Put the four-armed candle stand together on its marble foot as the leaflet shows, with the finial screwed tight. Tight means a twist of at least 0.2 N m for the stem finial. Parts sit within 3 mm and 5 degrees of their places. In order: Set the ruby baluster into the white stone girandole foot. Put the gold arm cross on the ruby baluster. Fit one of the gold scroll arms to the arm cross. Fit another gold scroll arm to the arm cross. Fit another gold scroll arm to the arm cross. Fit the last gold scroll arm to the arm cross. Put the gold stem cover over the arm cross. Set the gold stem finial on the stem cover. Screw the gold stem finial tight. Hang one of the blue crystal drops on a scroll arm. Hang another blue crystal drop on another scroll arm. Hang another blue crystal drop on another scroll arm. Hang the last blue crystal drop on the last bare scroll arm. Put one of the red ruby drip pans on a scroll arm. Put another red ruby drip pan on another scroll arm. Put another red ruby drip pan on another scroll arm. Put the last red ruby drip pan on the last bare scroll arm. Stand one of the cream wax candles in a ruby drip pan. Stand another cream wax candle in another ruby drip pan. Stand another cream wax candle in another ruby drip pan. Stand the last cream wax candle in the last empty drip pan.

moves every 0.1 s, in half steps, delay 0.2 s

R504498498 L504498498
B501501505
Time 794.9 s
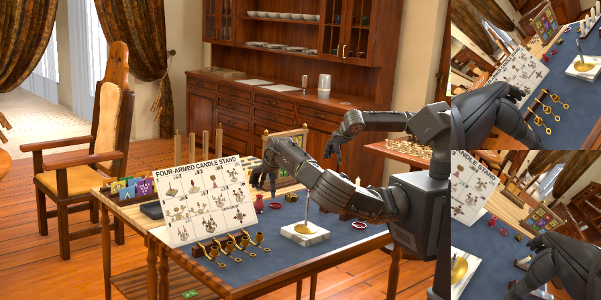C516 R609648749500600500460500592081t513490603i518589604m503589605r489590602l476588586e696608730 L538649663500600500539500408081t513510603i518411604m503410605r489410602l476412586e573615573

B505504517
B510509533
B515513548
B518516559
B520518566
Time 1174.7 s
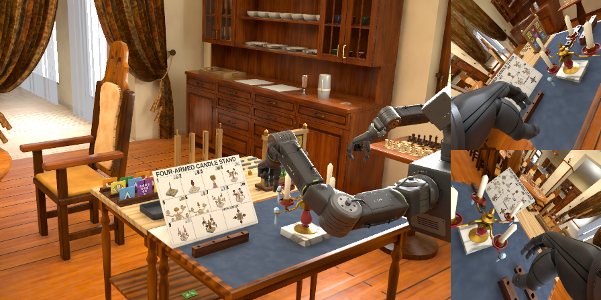C516 R637645752500600500409499542036t513515604i520564606m506564606r492533555l482533550e731604768 L542644659500600500526500404036t513485605i520436605m505436605r492466555l482467550e581634580

R544452485497476499500
hold
R512490497
R504496498500498500500
hold
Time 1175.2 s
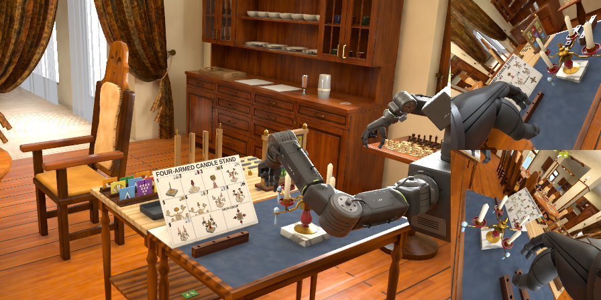C516 R648631749500600500402500521036t513515604i520564606m506564606r492533555l482533550e741606766 L542644659500600500526500404036t513485605i520436605m505436605r492466555l482467550e581634580

hold
L504498498
hold
hold
hold
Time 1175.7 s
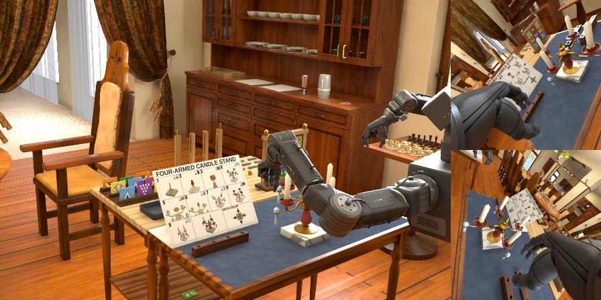C516 R648631748500600500402500520036t513515604i520564606m506564606r492533555l482533550e741606766 L542644659500600500526500404036t513485605i520436605m505436605r492466555l482467550e581634580

hold
hold
hold
hold
hold
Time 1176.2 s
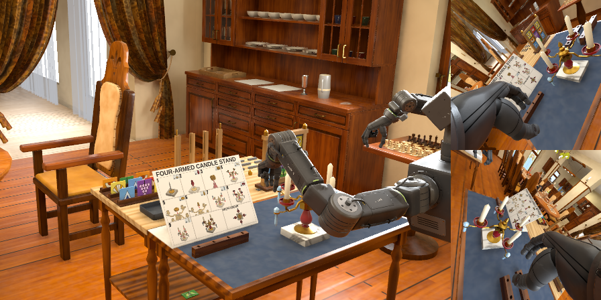C516 R648631748500600500402500520036t513515604i520564606m506564606r492533555l482533550e741606766 L542644659500600500526500404036t513485605i520436605m505436605r492466555l482467550e581634580

done
